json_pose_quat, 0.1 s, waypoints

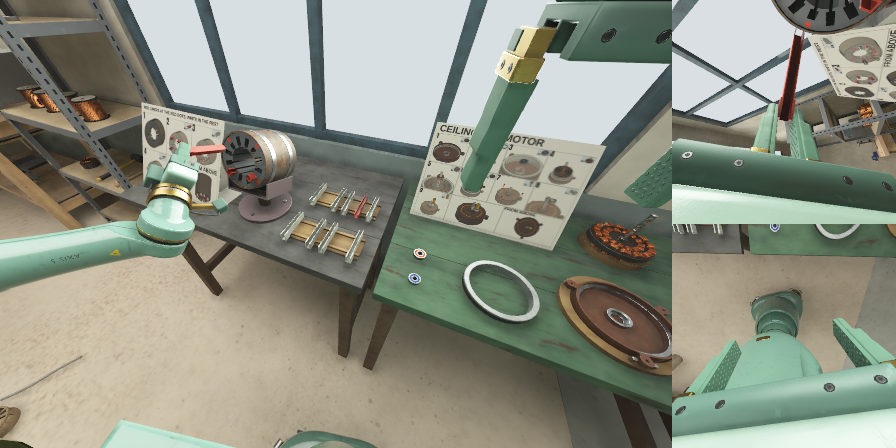R 323 -128 437, 0 0 -100, 0 -100 0, 110. L 560 424 295, 91 35 23, -9 70 -71, 15. Base. Camera 157 13 530, 70 12 -70, 16 -99 0
{"right": {"position": [0.323, -0.128, 0.437], "rotation": [0.000, -1.000, 0.000, 0.000], "gripper": 0.110}, "left": {"position": [0.560, 0.424, 0.295], "rotation": [0.765, -0.348, 0.514, -0.174], "gripper": 0.015}, "base": [0.000, 0.000, 0.000]}

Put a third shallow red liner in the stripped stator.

{"right": {"position": [0.324, -0.128, 0.437]}, "left": {"position": [0.604, 0.440, 0.277], "rotation": [0.775, -0.316, 0.521, -0.169], "gripper": 0.000}, "base": [0.000, 0.000, 0.001]}
